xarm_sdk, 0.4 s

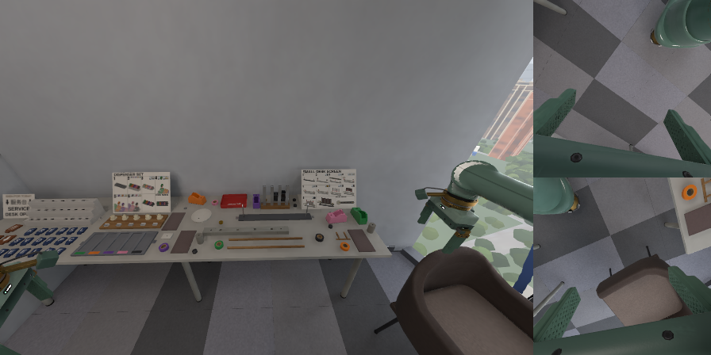R 390 -613 461, -1 1 -100, 95 -32 -1, 110. L 350 432 462, -1 0 -100, -96 -27 1, 110. Base. Head -11 31. Camera 101 -17 904, 84 -16 -51, -19 -98 0
right.set_servo_cartesian([389.8, -612.9, 461.3, -179.3, -0.5, 71.2])
right.set_gripper_position(850)
left.set_servo_cartesian([349.7, 431.9, 461.6, 179.7, 0.1, -74.5])
left.set_gripper_position(850)
base.move(0.0, 0.0, 0.0)
head.move(-10.7, 30.7)

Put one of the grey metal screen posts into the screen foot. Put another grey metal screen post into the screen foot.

right.set_servo_cartesian([392.6, -638.8, 462.8, -179.8, -0.1, 75.2])
left.set_servo_cartesian([349.9, 432.3, 461.3, 179.7, 0.1, -74.5])
